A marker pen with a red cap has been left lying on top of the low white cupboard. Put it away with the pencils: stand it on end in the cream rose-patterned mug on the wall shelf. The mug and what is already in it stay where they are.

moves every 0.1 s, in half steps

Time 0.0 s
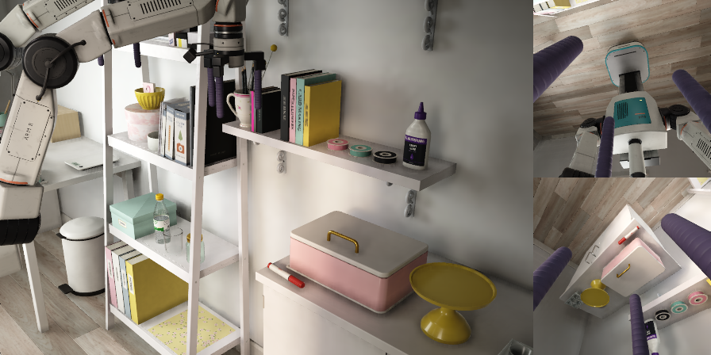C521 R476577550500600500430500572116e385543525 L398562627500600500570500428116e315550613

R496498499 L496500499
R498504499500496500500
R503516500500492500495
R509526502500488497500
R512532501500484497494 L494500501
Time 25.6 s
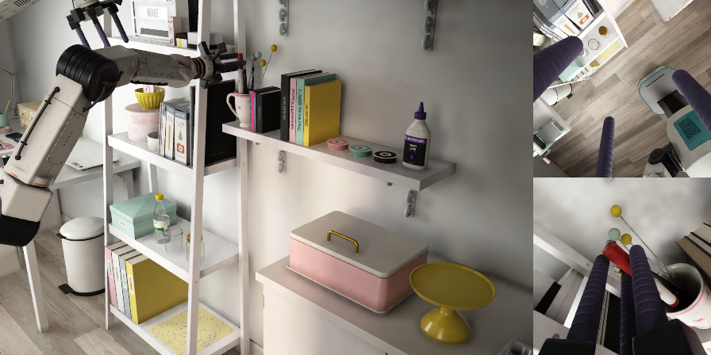C521 R477568682572500570570497428030e396554546 L379556657533594510531500405116e274545638

R500506497
R500506497
R501508498e512510504
R500508500e511510506
R498508499e508508506
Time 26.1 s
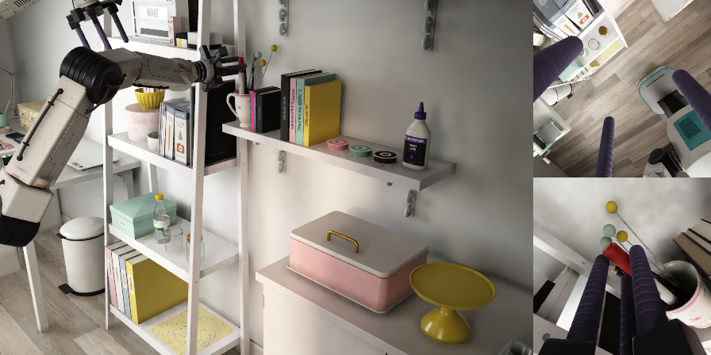C521 R478570683572500570570497428030e398555546 L379556657533594510531500405116e274545638

R498508499e508508506
R500510497e508508506
R500510497e508508506
R501510498e511508506
R500510497e508506506
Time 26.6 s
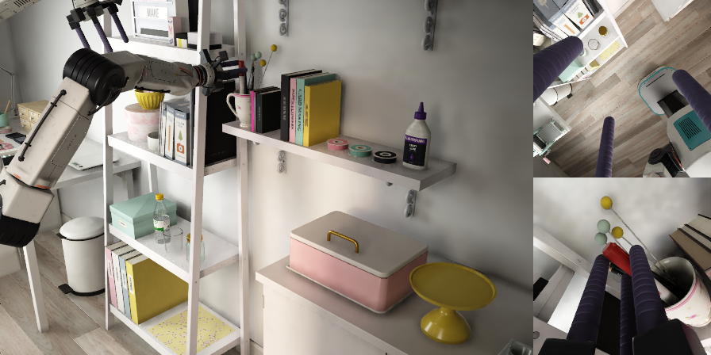C521 R478574683572500570570497428030e400556546 L379556657533594510531500405116e274545638

R500508497e506506505
R497506498e506508505
R497506498e505508506
R498508499e507506508
R500510500e508508509
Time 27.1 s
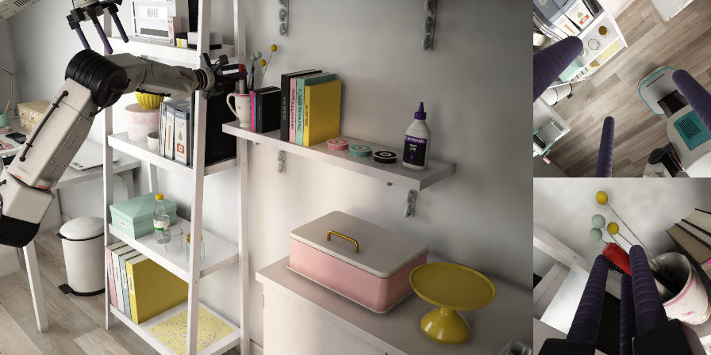C521 R478576683572500570570497428030e401557547 L379556657533594510531500405116e274545638

R501510498e508508506
R500510497e508508506
R500508497e508508506
R500508497e507508508
R500508500e507508508
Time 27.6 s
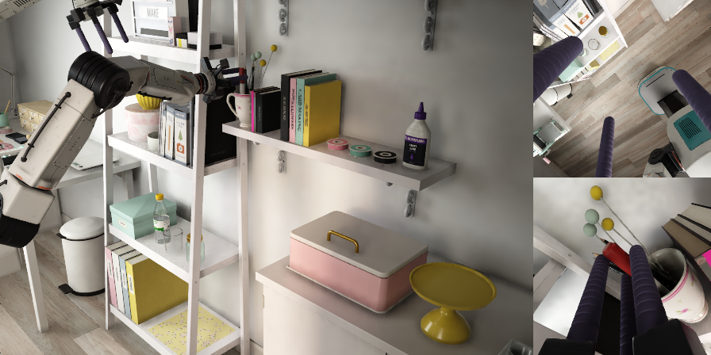C521 R478579683572500570570497428030e402558547 L379556657533594510531500405116e274545638

R500506500e507508508
R501504498500500500500e508508506
R500504497
R500504497
R498502499
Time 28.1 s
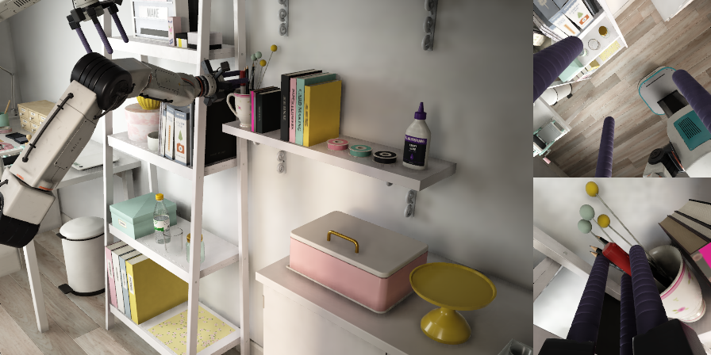C521 R479582683572500570570497428030e403559547 L379556657533594510531500405116e274545638

R498502499
R497502498
hold
R498500499
hold
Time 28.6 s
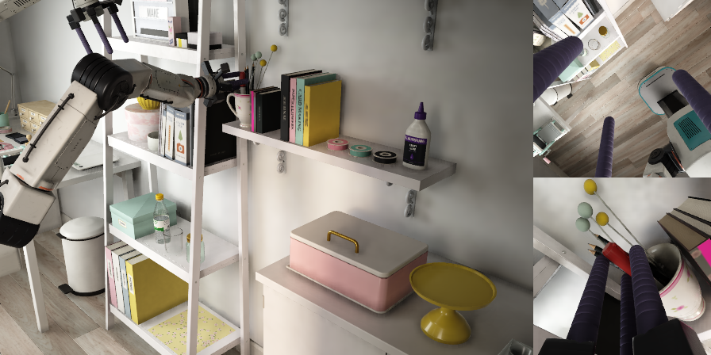C521 R479583683572500570570497428030e403559547 L379556657533594510531500405116e274545638

hold
hold
R498496496500500500506
R498494496500500500515
R498492499500500500503
R498492499
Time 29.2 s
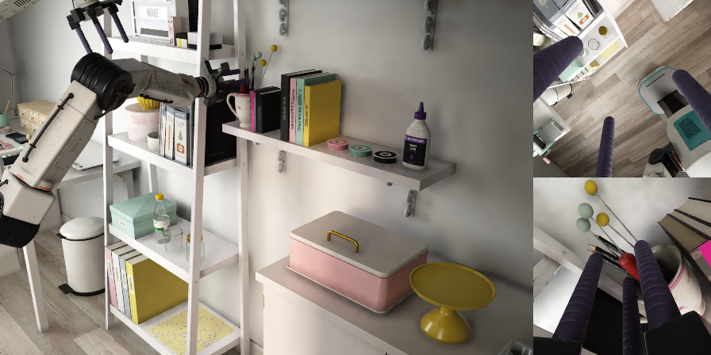C521 R479582683572500570570497428045e403559547 L379556657533594510531500405116e274545638

R497494498500500500492
R495494496
R498492496500500500509
R498492496500500500513
R497492498
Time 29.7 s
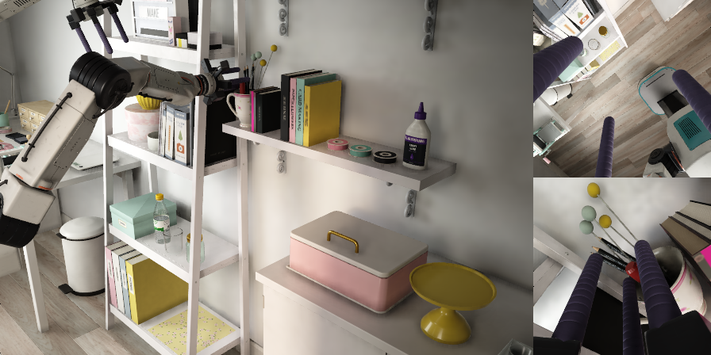C521 R479581683572500570570497428046e402558547 L379556657533594510531500405116e274545638

hold
R498496499
hold
hold
hold
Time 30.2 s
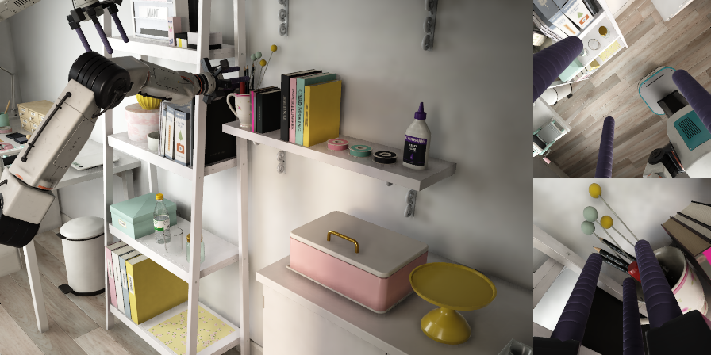C521 R478580683572500570570497428047e402558547 L379556657533594510531500405116e274545638

hold
R493494492
R488492489
R485490486
R483490482
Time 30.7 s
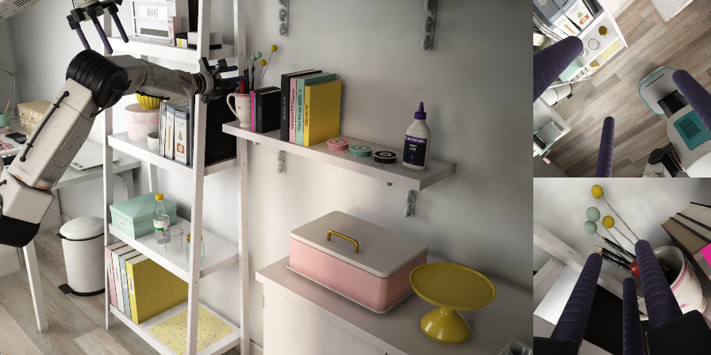C521 R477579682572500570570496428047e401556545 L379556657533594510531500405116e274545638

R480490477
R477492475
R473490472
R472490471500500500505
R471490468e495490474
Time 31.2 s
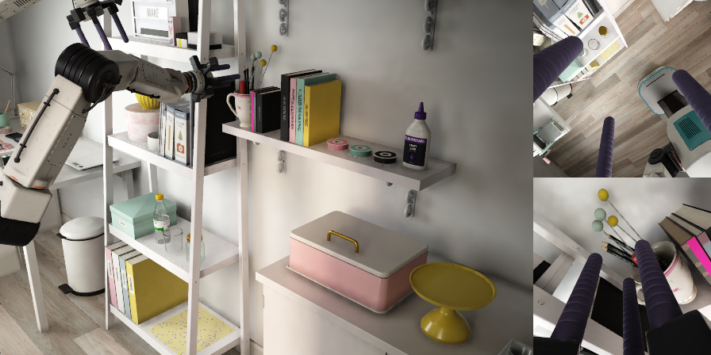C521 R471577676572500570570497428047e398552538 L379556657533594510531500405116e274545638

R471492465500500500515
R472490464
R475488463500500500515
R477492460
R480494457500500500517
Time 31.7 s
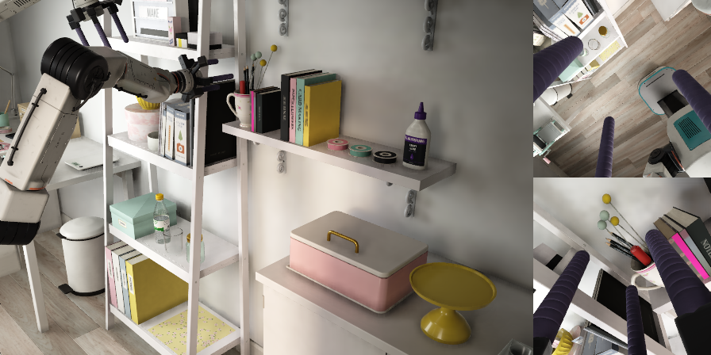C521 R463575665572500570570496429076e395548528 L379556657533594510531500405116e274545638

R481494455e499494462
R483496457500502500516e513502460
R486496462e527512458
R489496464500500500511e531516459
R490496470e527514465
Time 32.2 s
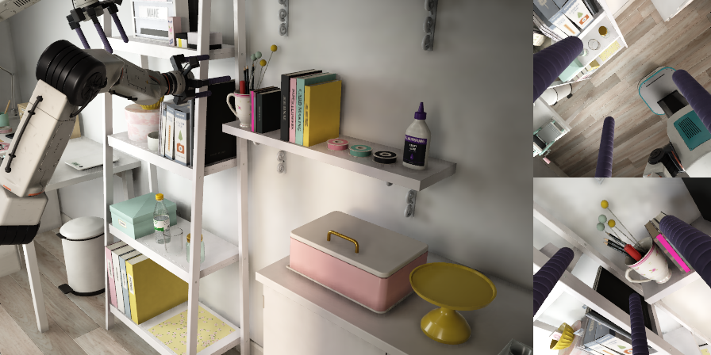C521 R459574654572500570569496428116e399549516 L379556657533594510531500405116e274545638

R489494474e519510475
R491496486e510506487
Re506504499
R497498500
hold
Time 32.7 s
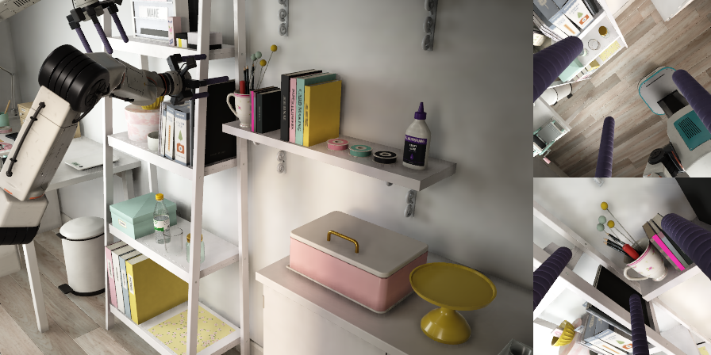C521 R458574651572500570570496428116e401551511 L379556657533594510531500405116e274545638

hold
hold
hold
hold
hold
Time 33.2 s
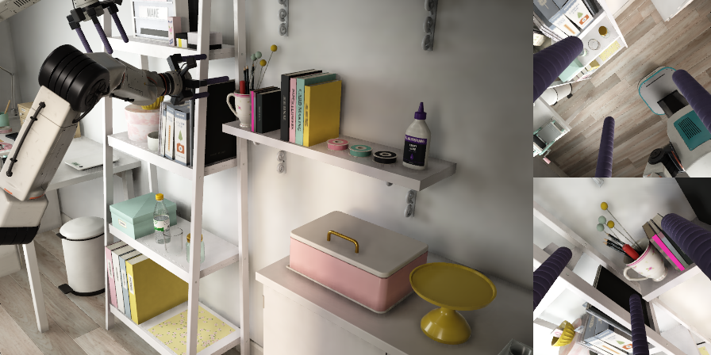C521 R458574651572500570570496428116e401551511 L380556657533594510531500405116e274545638

hold
hold
hold
hold
hold
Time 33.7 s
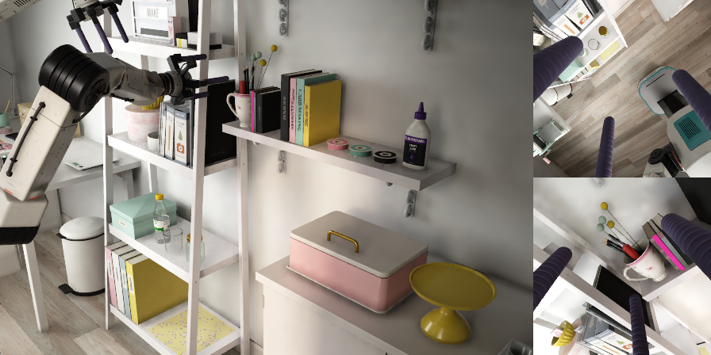C521 R458574651572500570570496428116e401551511 L380556657533594510531500405116e274545638

done
